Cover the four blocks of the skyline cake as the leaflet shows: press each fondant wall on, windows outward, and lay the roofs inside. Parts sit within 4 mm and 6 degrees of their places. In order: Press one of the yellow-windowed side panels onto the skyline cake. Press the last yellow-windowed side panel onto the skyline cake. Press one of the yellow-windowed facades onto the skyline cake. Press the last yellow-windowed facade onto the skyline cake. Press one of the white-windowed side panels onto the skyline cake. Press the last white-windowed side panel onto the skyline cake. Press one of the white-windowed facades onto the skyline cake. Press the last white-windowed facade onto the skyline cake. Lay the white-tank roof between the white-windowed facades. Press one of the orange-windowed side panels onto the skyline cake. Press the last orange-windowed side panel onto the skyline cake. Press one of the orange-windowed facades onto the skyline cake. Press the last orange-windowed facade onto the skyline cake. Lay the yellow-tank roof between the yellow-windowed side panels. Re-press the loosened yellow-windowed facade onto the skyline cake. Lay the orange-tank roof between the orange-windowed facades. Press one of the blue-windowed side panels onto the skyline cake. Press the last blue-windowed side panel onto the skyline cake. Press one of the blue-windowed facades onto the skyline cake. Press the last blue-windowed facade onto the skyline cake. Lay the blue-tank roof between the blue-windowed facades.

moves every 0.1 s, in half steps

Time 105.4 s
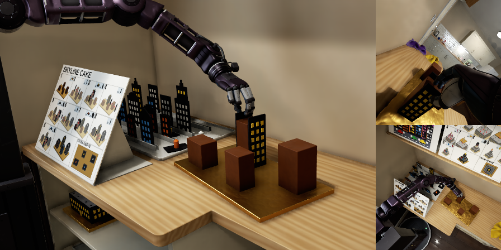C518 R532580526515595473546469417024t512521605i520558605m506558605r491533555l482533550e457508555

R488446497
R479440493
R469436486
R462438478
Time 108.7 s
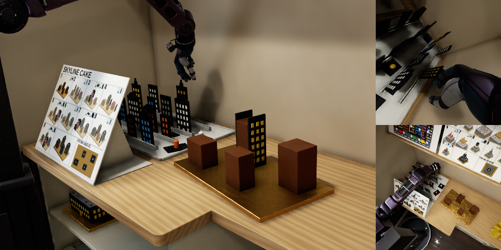C518 R495571606538592503441523577024t512521605i520558605m506558605r491533555l482533550e454485555

R451478491481384489500e505512494
R468478483482396487500e504510495
R480478476482406487500e506510496
R490478474481418489500e504510502
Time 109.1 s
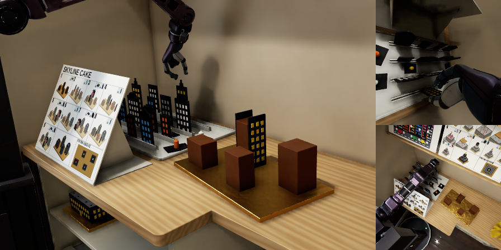C518 R489567604538590520408535517024t512521605i520558605m506558605r491533555l482533550e455485554

R499478473481430489500e503510503
R504480476483442490500e502508501
R505482478484452493500e502510501
R506484481487464494500e502508501
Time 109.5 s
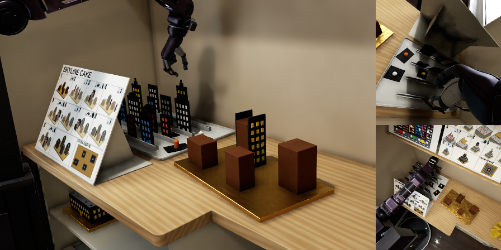C518 R490563600534591525412540474024t512521605i520558605m506558605r491533555l482533550e455486553

R505488485491474496500e502508501
R502492490495484498500e502506501
Re501508503
hold
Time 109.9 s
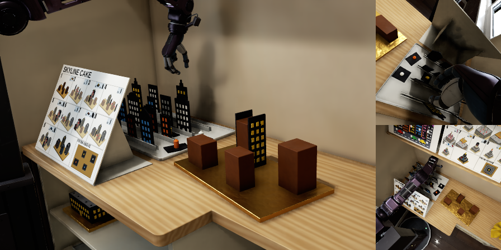C518 R491561598533591525417541461024t512521605i520558605m506558605r491533555l482533550e455486553

hold
hold
hold
B504500508
B511501524
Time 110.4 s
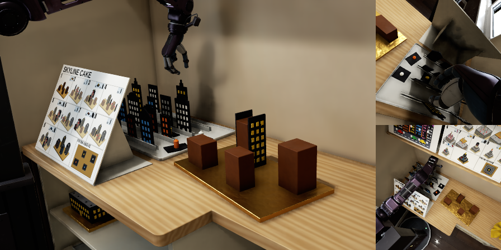C518 R490561599533591525417541461024t512521605i520558605m506558605r491533555l482533550e454486554

B519503542
B526504555
B529504561
B527504558
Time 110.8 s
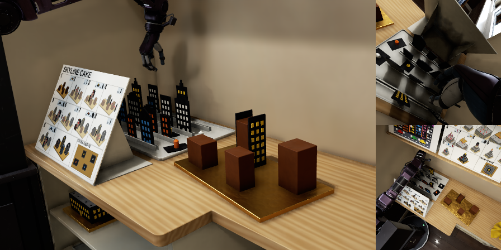C518 R470562622529591529423540451024t512521605i520558605m506558605r491533555l482533550e438486576

B522503549
B515502533
hold
R505498494500500500500
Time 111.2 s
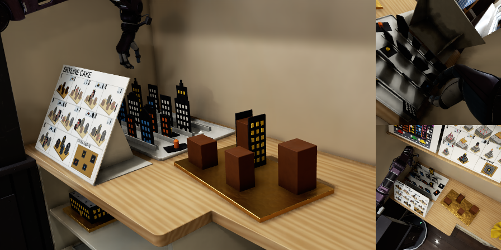C518 R447562642526591532430541441024t512521605i520558605m506558605r491533555l482533550e424486589

hold
hold
hold
hold
